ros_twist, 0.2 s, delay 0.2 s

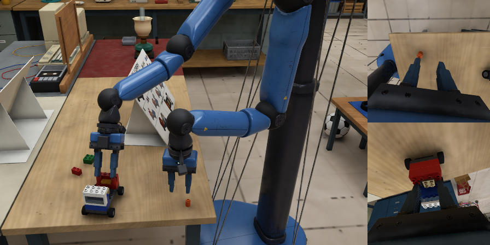R 616 204 92, 17 47 -87, -94 35 0, 38. L 402 297 72, 0 -1 -100, 94 -34 0, 38. Base. Camera 579 1067 737, -21 -85 -49, -97 23 1

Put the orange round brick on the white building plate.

right_twist: {linear: {x: 0.000, y: 0.000, z: 0.000}, angular: {x: 0.00, y: 0.00, z: 0.00}}
right_gripper: {position: 0.038}
left_twist: {linear: {x: -0.024, y: -0.001, z: -0.010}, angular: {x: 0.00, y: 0.00, z: 0.00}}
left_gripper: {position: 0.038}
cmd_vel: {linear: {x: 0.000, y: 0.000}, angular: {z: 0.00}}
